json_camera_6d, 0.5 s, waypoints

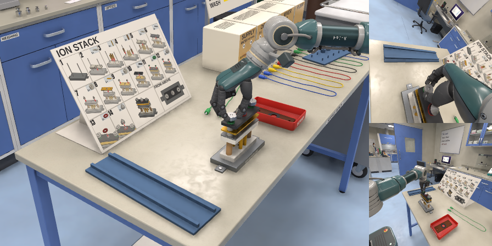R 115 -21 1016, -1 87 50, -99 6 -12, 17, tips 16 29 125, 24 60 126, 6 63 125, -10 43 56, -22 42 51. Base. Camera 636, 0 -87 -50
{"arm": {"position": [0.115, -0.021, 1.016], "rotation": [0.140, 0.491, -0.860, -0.990, 0.065, -0.124], "gripper": 0.017, "thumb": [0.016, 0.029, 0.125], "index": [0.024, 0.060, 0.126], "middle": [0.006, 0.063, 0.125], "ring": [-0.010, 0.043, 0.056], "little": [-0.022, 0.042, 0.051]}, "base": [0.000, 0.000, 0.000]}

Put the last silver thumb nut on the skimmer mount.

{"arm": {"position": [0.114, -0.023, 1.016], "rotation": [0.847, 0.270, -0.458, -0.532, 0.423, -0.733], "gripper": 0.025, "thumb": [0.016, 0.025, 0.124], "index": [0.025, 0.065, 0.126], "middle": [0.006, 0.068, 0.125], "ring": [-0.010, 0.043, 0.056], "little": [-0.021, 0.042, 0.051]}, "base": [0.000, 0.001, 0.000]}
